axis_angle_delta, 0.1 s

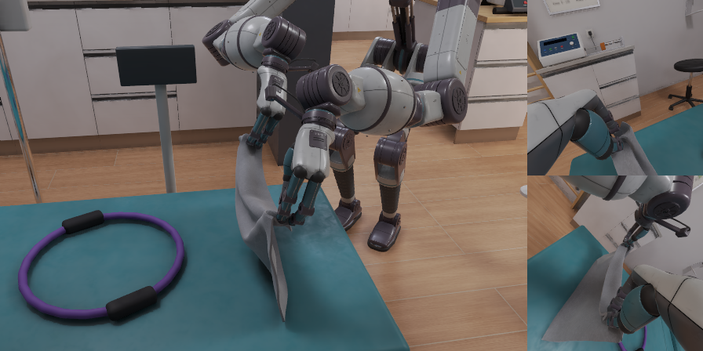R 784 -22 221, 18 -33 -93, 81 58 -4, 0, tips 21 43 155, 30 62 155, 6 61 155. L 1011 209 222, 33 -15 -93, -72 -68 -15, 0, tips 22 -43 154, 29 -63 155, 5 -61 155. Camera 1599 565 688, -72 -50 -49, -58 82 1

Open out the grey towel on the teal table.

right position: 2.5 -2.8 3.7; rotation: -0.71 -0.61 -0.35 7.8; thumb: 0.3 2.9 -1.0; index: -0.2 -1.6 -0.7; middle: 0.0 -0.6 -0.3
left position: 2.4 -3.0 3.7; rotation: -0.50 -0.82 -0.29 7.0; thumb: 0.1 -2.5 -0.9; index: -0.1 1.7 -0.7; middle: 0.1 0.6 -0.3
